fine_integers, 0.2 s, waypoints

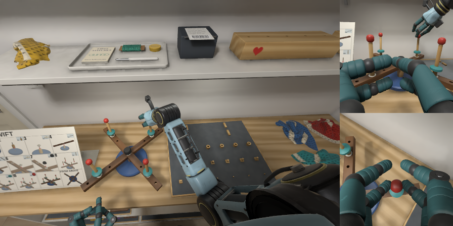R 587 -121 224, 71 18 -68, 25 -97 0, 11, tips 19 -14 131, 19 14 131, -19 15 132, -19 -15 131. L 320 135 192, 89 -43 16, -43 -90 0, 0, tips 1 0 133, 19 -13 105, -19 -13 106, -19 13 105. Base. Head -24 46. Camera 125 -32 724, 64 -28 -72, -41 -91 0
58671,-12107,22352,-27728,-3561,-12041,1117,1858,-1366,13119,1857,1371,13098,-1857,1547,13169,-1857,-1468,13119,32011,13530,19237,17957,-4020,21101,0,90,-47,13251,1857,-1271,10532,-1857,-1273,10596,-1857,1270,10540,0,0,0,-4197,7991

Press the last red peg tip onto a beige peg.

58636,-12105,23098,-27726,-3567,-12069,1131,1858,-1312,13118,1857,1371,13166,-1857,-2111,10915,-1857,2114,10832,31985,13518,19244,17949,-4032,21113,36,83,-53,13248,1857,-1278,10523,-1857,-1266,10605,-1857,1310,10563,4,2,0,-4188,7992
